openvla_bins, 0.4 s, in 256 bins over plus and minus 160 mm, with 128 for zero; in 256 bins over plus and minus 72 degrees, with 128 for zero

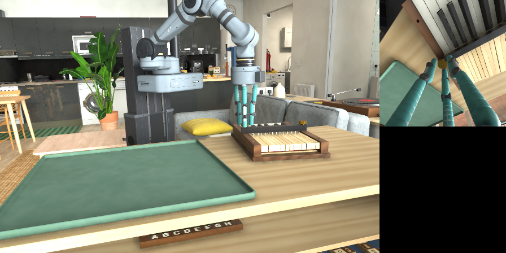R 202 -16 1024, 4 98 21, 96 -9 25, 33. Base. Camera 303, -4 -98 -21

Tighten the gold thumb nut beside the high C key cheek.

128 128 128 125 48 111 65 128 128 128
